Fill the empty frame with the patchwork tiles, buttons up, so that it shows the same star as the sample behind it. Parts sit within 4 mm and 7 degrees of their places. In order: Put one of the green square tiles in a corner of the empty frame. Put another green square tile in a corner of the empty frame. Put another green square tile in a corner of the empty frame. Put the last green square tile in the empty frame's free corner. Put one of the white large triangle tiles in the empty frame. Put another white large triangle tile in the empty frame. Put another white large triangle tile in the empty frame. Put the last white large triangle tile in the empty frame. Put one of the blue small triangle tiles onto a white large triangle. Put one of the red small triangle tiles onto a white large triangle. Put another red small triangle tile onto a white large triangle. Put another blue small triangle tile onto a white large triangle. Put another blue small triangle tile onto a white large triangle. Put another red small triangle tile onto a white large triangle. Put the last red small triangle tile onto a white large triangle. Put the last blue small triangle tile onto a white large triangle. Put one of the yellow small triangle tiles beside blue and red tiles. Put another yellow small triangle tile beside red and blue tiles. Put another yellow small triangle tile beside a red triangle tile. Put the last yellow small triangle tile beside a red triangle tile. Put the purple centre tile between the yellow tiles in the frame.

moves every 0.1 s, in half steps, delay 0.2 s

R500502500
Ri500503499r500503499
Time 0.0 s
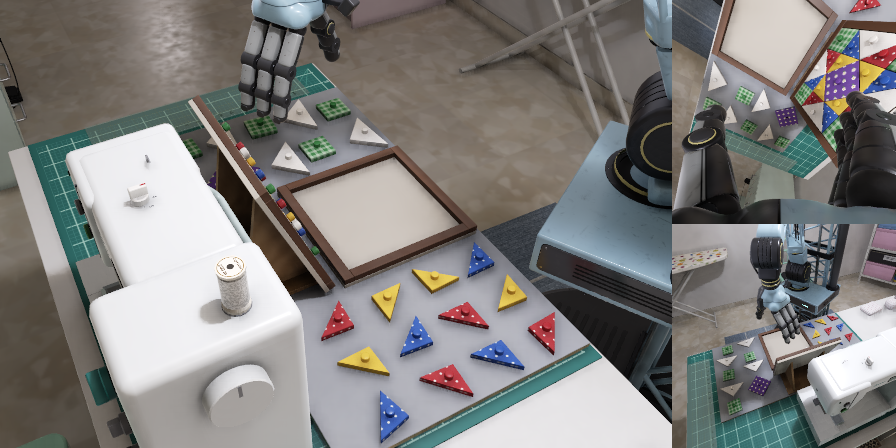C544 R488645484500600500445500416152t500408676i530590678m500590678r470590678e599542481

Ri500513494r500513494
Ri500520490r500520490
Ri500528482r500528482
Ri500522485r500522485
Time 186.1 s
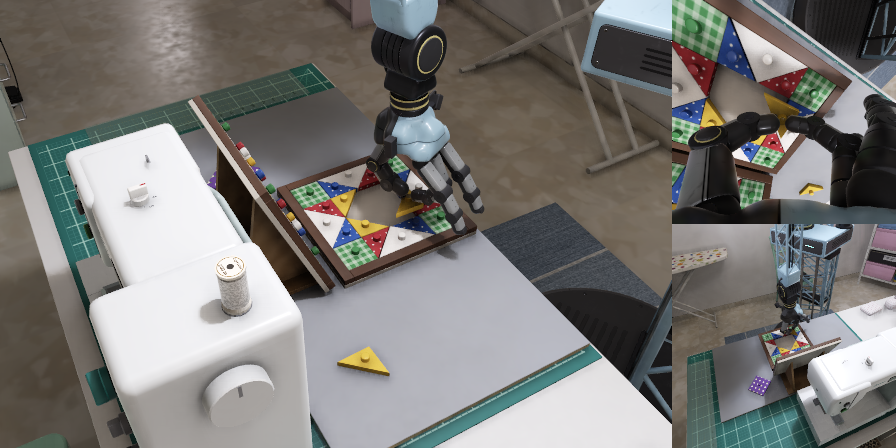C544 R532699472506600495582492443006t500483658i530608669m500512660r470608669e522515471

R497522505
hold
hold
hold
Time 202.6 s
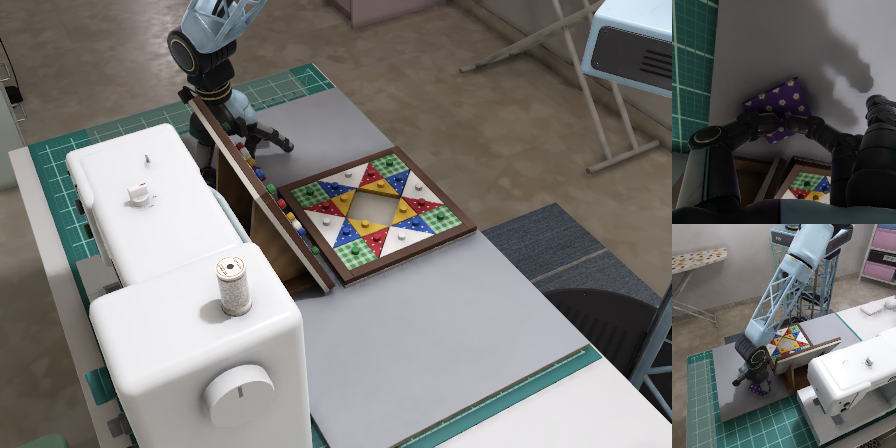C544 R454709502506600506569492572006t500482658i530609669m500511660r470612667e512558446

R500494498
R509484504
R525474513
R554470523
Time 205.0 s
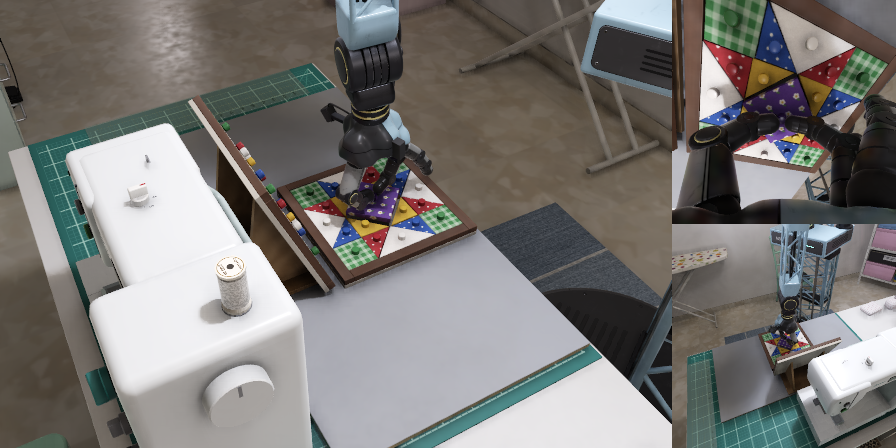C544 R519702477506600506569492572006t500482658i530609669m500511660r470608669e521519462

R500512500
R500518500500498500500
R500522500
R500524500
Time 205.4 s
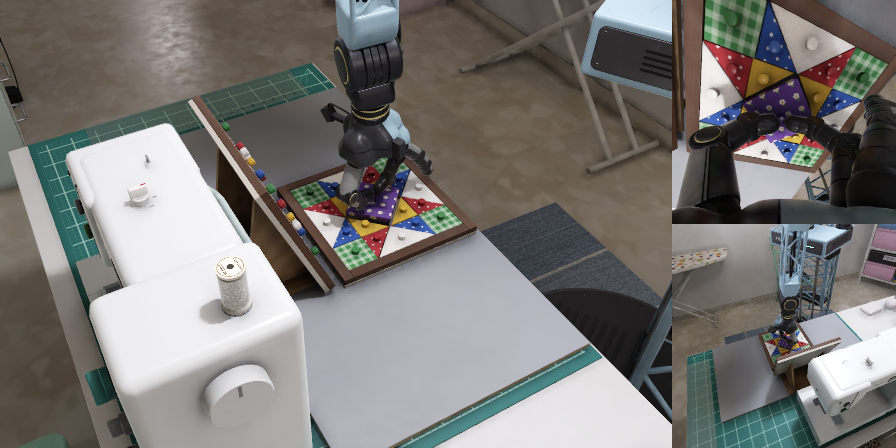C544 R519702477506600506569492572006t500482658i530609669m500511660r470608669e520520462

R500522500
R500522500
R500518500
R500516500e497506531
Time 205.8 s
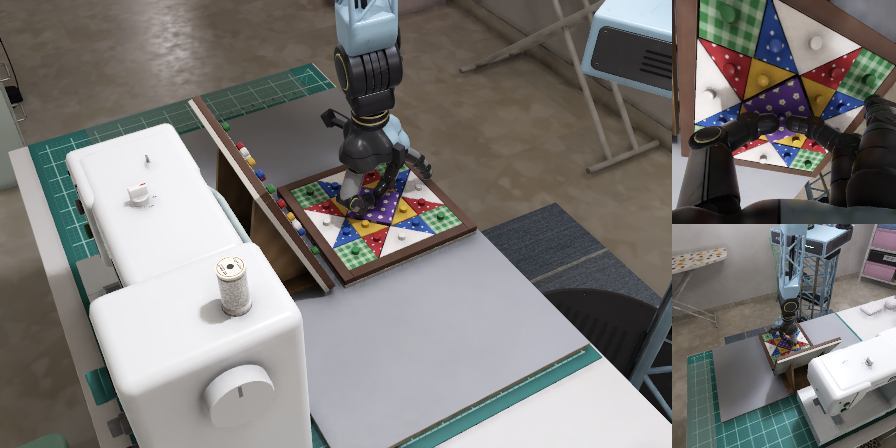C544 R519705477506600506568492573006t500482658i530609669m500511660r470608669e519522465

R500514500e498502529
Re498502519
Re499500504
Re499500504
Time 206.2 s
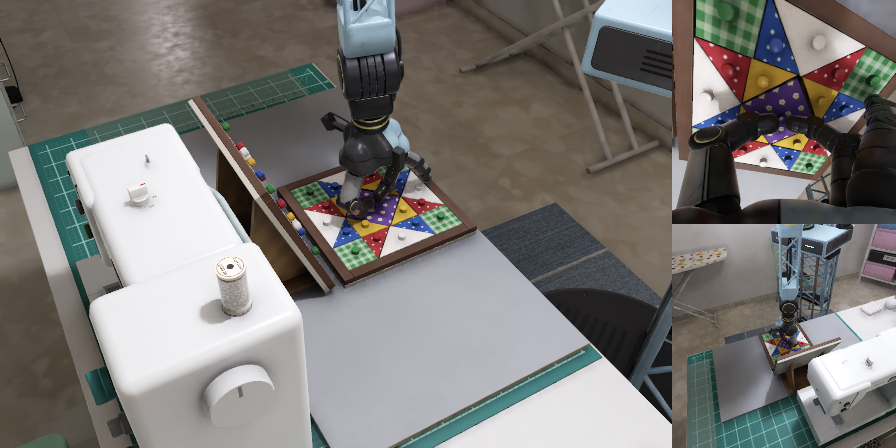C544 R519706477506600506568492573006t500482658i530609669m500511660r470608669e519523470

R500510500e500500500
Re500500500
Re500500500
Re500500500
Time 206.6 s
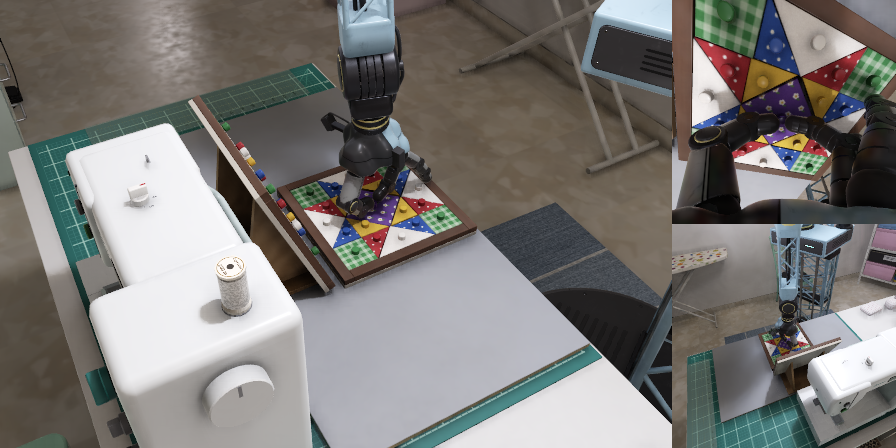C544 R519706477506600506568492573006t500482658i530609669m500511660r470608669e519523470

Re500500500
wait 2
R502508500t500501500m500498499
Rt500501500m500499500
R502506500t500499500m500501500
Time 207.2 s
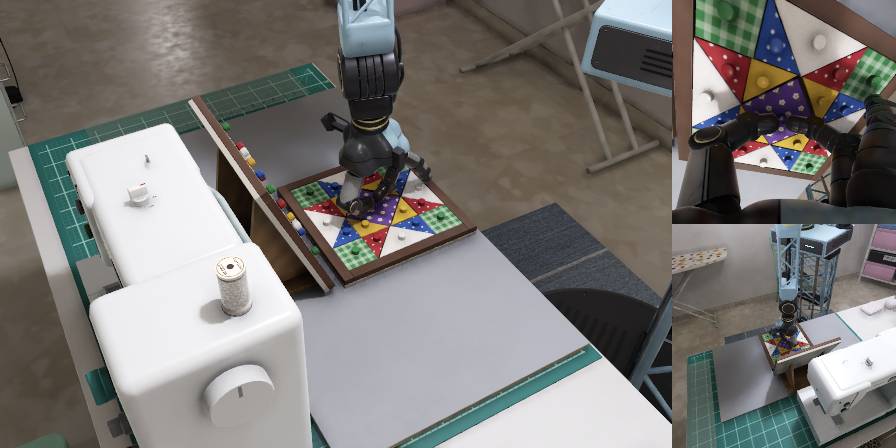C544 R519706477506600506568492573006t500482658i530609669m500511660r470608669e519523470

R500502500
R500496500t500498500m500502500
R500488500t500496500i500506496m500506500r500507496
R502476500t500493500i500511492m500509500r500512492e517472439
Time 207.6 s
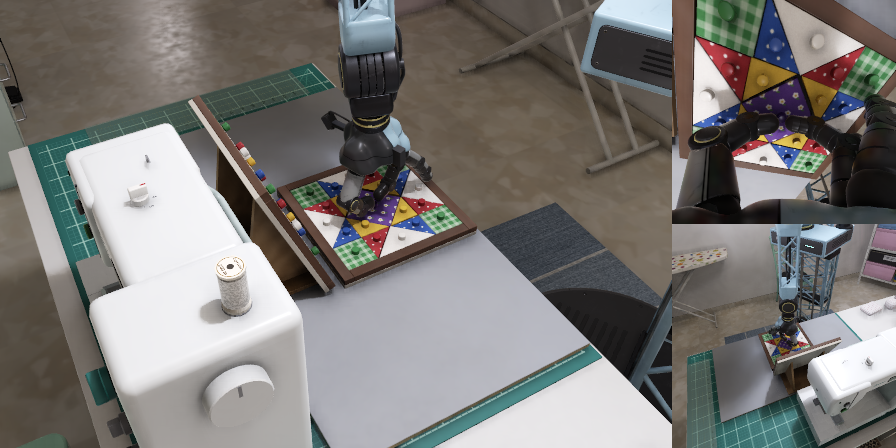C544 R519705477506600506568492573007t500481658i530609669m500512660r470608669e519522468

R508464498t500490500i500512491m500511499r500512491e524462433
R521444502t500488502i500510492m500512500r500509493e536444441
R533426503t500489500m500511500r500506495e548426447
R548420502t500494500i500504497r500504496e554416468
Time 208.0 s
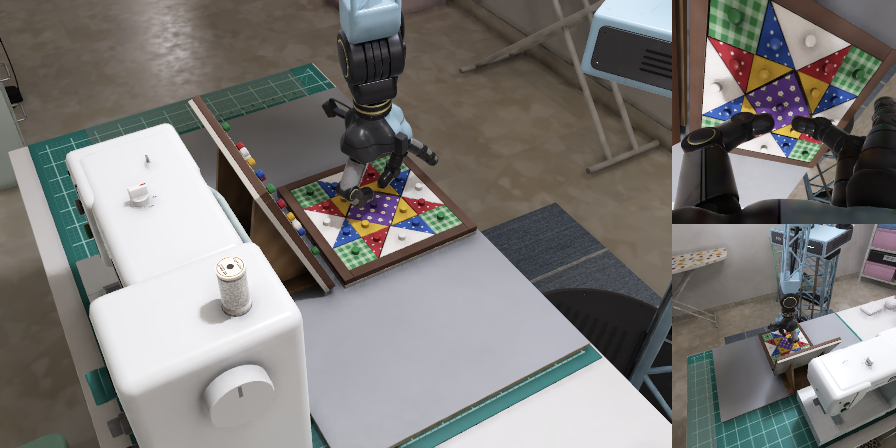C544 R520696477505600506568492573027t500473658i530620661m500523660r470620661e524514456

R555428498t500498499i500502498e553420482
R554448494r500501499e544436503
R550470495r500505496e531454520
R540490495i500501499r500505496
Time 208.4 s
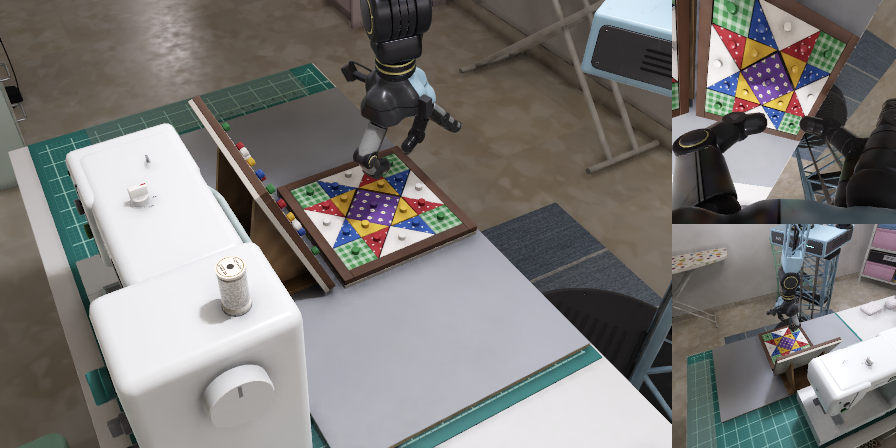C544 R530679476505600506568492573040t500467658i530624658m500530660r470620661e534497455

R528500498
R516506497
R510510498
hold
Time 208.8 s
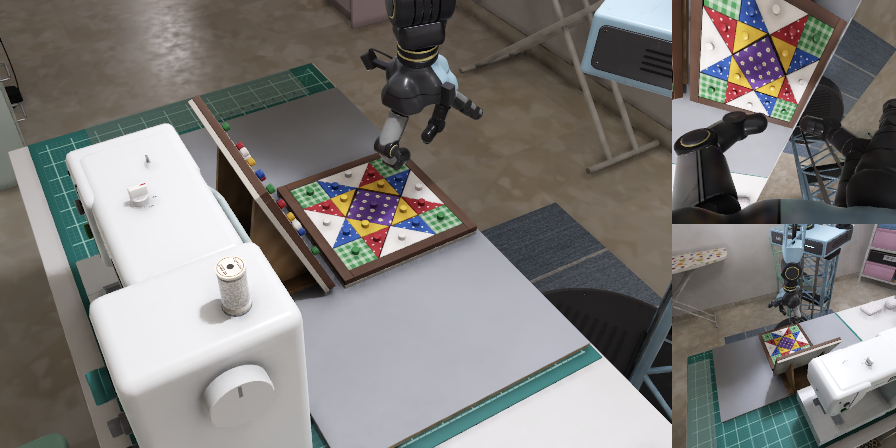C544 R536676476505600506568492573040t500467658i530624657m500530660r470624658e537493462

hold
R500510502
hold
hold
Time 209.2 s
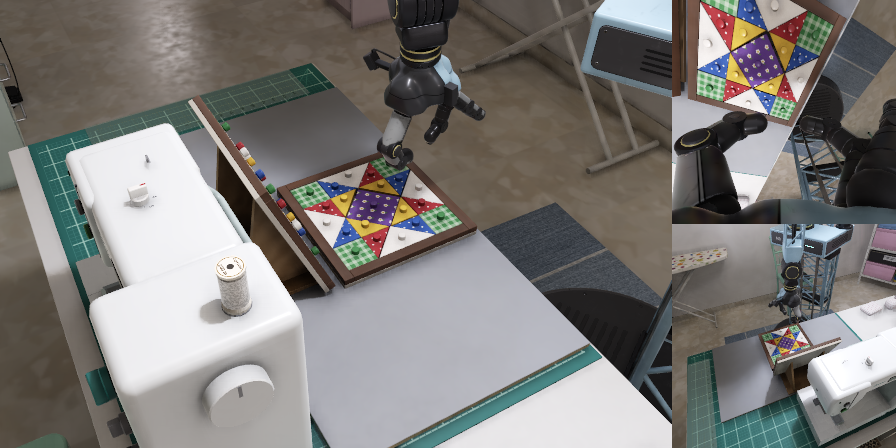C544 R536676475506600506568492573040t500467658i530624657m500530660r470623658e537493463

hold
hold
hold
hold
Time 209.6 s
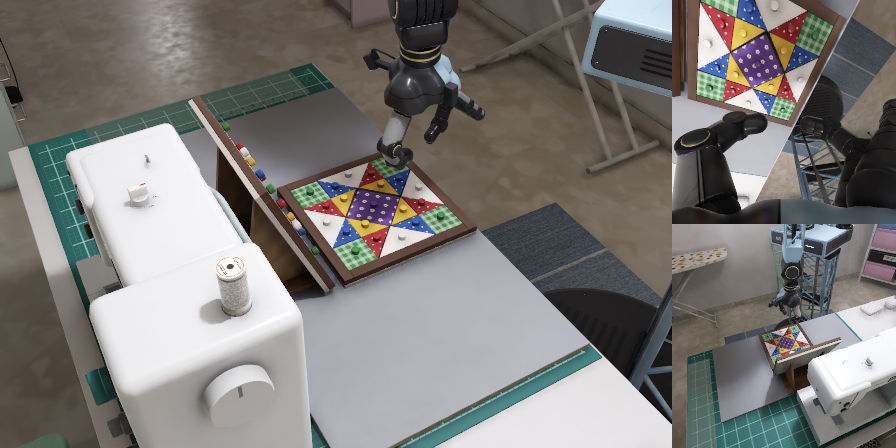C544 R536676476506600506568492573040t500467658i530624657m500530660r470623658e537493463

hold
hold
hold
hold
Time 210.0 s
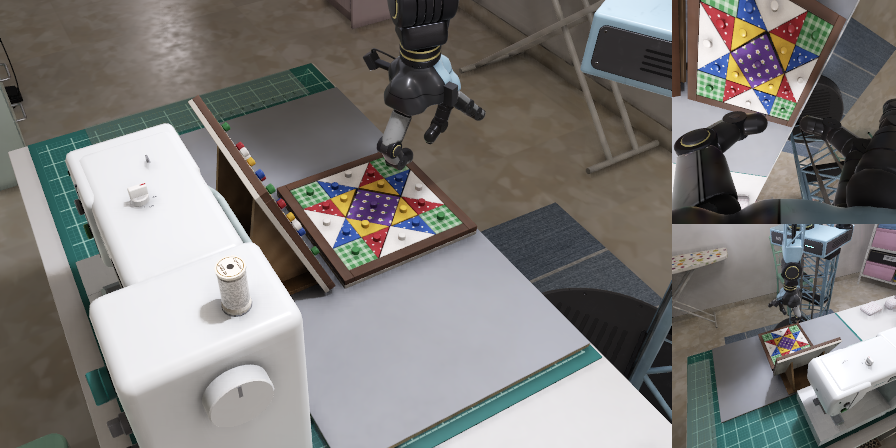C544 R536676476506600506568492573040t500467658i530624657m500530660r470623658e537493463

done
